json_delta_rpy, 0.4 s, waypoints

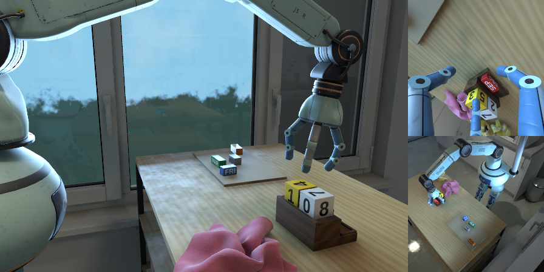R 588 -95 112, -20 3 -98, 27 -96 -9, 85, tips 0 -50 147, 44 25 147, -44 25 147. Base. Camera 98 -677 352, 37 90 -24, 93 -38 0

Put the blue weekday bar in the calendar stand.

{"arm": {"position": {"x": -24.9, "y": 88.4, "z": -1.5}, "rotation": {"roll": -1.5, "pitch": -2.6, "yaw": -25.6}, "thumb": {"thumb_x": 0.0, "thumb_y": -0.4, "thumb_z": 0.0}, "index": {"index_x": 0.0, "index_y": -0.1, "index_z": 0.1}, "middle": {"middle_x": 0.3, "middle_y": -0.5, "middle_z": 0.0}}, "base": {"forward": -0.2, "left": 0.0, "turn_left": 0.0}}
